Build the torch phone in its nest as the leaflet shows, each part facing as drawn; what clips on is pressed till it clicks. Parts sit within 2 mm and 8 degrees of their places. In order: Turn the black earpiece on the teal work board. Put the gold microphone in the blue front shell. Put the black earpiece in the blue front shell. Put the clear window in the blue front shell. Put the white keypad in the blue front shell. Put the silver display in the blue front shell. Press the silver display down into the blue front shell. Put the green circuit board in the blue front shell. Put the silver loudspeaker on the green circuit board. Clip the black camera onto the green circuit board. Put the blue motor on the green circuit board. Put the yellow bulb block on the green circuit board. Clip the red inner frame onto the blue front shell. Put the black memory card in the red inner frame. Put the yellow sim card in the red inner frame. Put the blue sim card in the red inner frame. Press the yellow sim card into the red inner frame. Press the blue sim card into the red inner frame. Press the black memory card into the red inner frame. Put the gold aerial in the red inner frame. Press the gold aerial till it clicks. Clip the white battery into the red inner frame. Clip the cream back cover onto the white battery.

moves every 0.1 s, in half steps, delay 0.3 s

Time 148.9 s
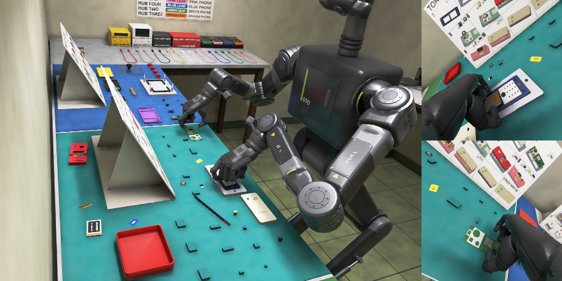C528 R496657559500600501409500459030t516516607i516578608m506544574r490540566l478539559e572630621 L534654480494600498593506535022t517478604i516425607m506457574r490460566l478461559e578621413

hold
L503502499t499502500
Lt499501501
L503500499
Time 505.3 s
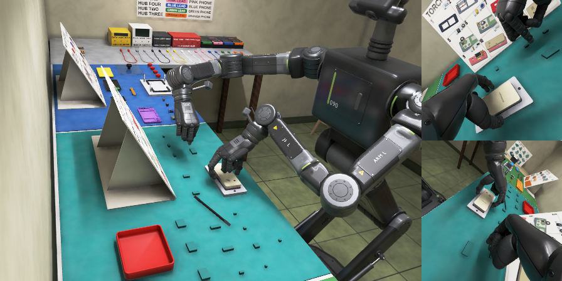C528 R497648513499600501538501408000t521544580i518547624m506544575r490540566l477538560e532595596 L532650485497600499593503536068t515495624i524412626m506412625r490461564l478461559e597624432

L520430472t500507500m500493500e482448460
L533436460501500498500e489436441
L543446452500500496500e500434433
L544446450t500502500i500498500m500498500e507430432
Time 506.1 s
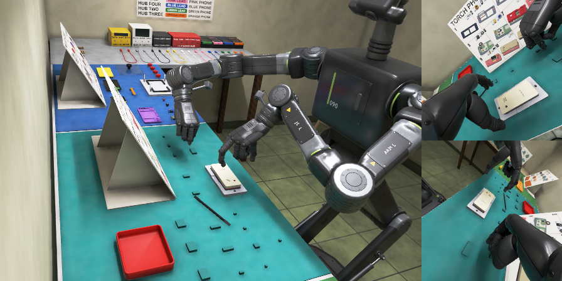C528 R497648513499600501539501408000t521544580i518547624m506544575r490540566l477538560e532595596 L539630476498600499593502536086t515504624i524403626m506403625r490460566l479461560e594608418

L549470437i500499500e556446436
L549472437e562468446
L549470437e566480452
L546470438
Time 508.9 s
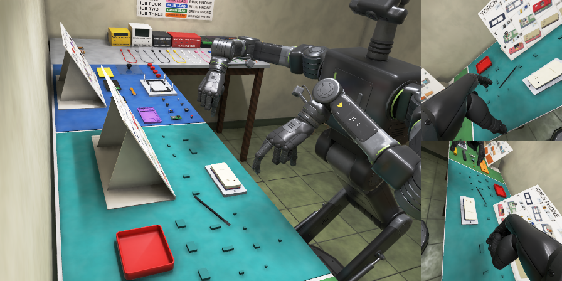C528 R513623526499600500470500404000t521544580i518547624m506544575r490540566l477538560e548581623 L559616449499600499593501537096t515510623i524396625m506396625r490460566l479461560e618588391

hold
hold
hold
R504498497
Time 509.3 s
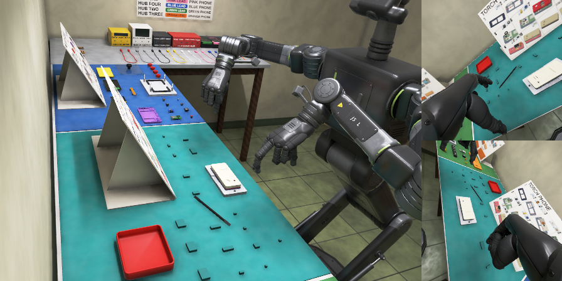C528 R515621527498600500462499408000t521544580i518547624m506544575r490540566l477538560e550580625 L559616449499600499593501537096t515510623i524396625m506396625r490460566l479461560e618588391

hold
hold
R501498498
hold
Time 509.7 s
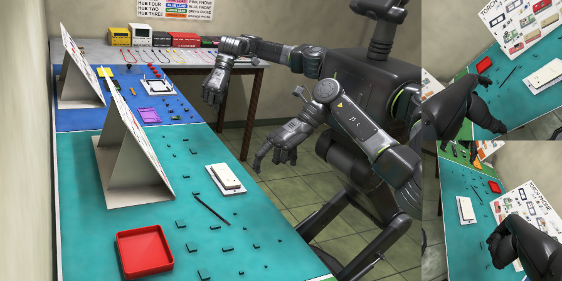C528 R515621527499600500462500407000t521544580i518547624m506544575r490540566l477538560e550580625 L559616449499600499593501537096t515510623i524396625m506396625r490460566l479461560e618588391

hold
Rt500500502i499504501
Rt499498518i498518504m499501511r500499504l501500501
Rt497481538i500534504m498509531r499501524l501498514
Rt495458541i501549501m498537547r498527550l499511539
Rt495448526i503544497m498559539r498555551l494542547
Rt497462508i504529495m499553519r498564530l493563530
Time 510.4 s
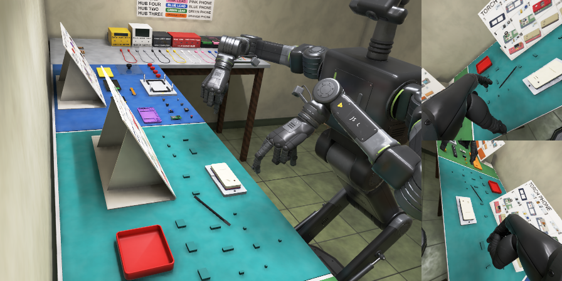C528 R515621527499600500462500407000t521544590i517555627m506543581r490539569l478538560e549580624 L559616449499600499593501537096t515510623i524396625m506396625r490460566l479461560e618588391

Rt499481498i503513496l495555505
Rt500493498m501511499r500519498l500525496
Rr500507498l501509496
Rr500503499l501504498
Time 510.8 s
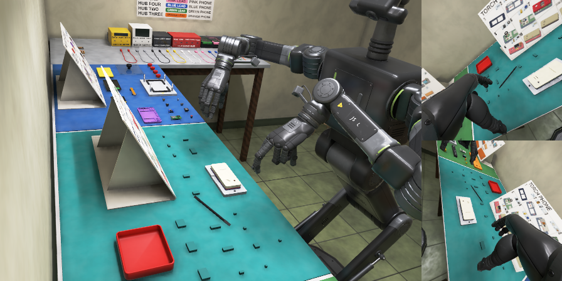C528 R515621527499600500462500407088t515495625i519600626m503596626r488586624l473574610e549580624 L559616449499600499593501537096t515510623i524396625m506396625r490460566l479461560e618588391

Rl500505498
hold
hold
hold
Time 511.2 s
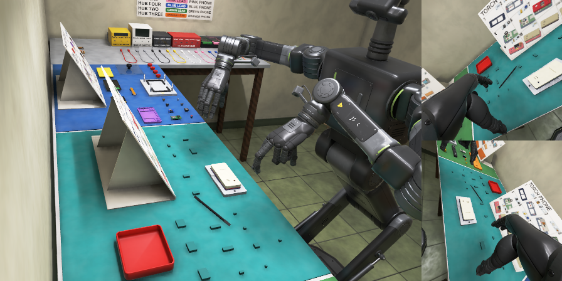C528 R515621527499600500462500407096t515488623i520601626m504606625r487606621l472602604e549580624 L559616449499600499593501537096t515510623i524396625m506396625r490460566l479461560e618588391

hold
hold
hold
hold
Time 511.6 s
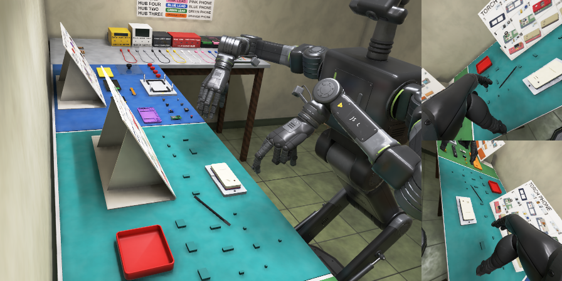C528 R515621527499600500462500407096t515488623i520601626m504606625r487607621l473603603e549580624 L559616449499600499593501537096t515510623i524396625m506396625r490460566l479461560e618588391

hold
hold
hold
hold
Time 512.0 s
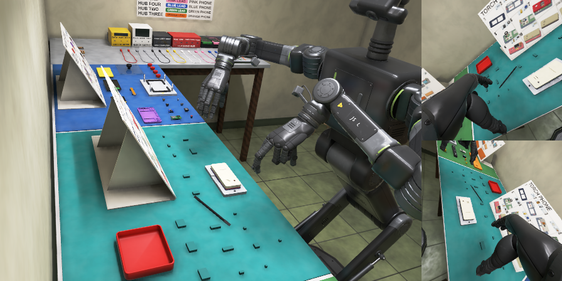C528 R515621527499600500462500407096t515488623i520601626m504606625r487607621l473603603e549580624 L559616449499600499593501537096t515510623i524396625m506396625r490460566l479461560e618588391

done
